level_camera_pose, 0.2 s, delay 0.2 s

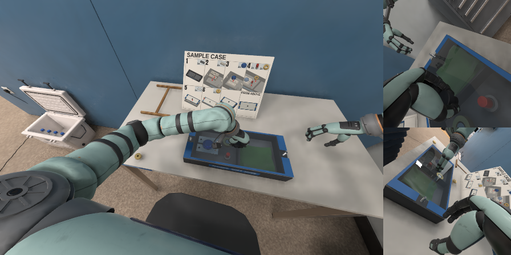R 458 419 239, 0 100 1, -87 -1 49, 43, tips 13 12 105, 18 67 105, 3 67 105. L 175 480 259, 0 99 14, -99 -2 14, 15, tips 13 -25 104, 17 -52 105, 4 -53 105. Base. Head 14 49. Camera 1400, -2 80 59, 100 2 0
R614605310500600501413499549043t500500500i500500500m500500500 L544620315500599514401498514015t500500500i500500500m500500500 B500500500 E500500

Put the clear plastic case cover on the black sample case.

Rm500499500 L544620315500599514401498514021t500504500i500497500m500497500
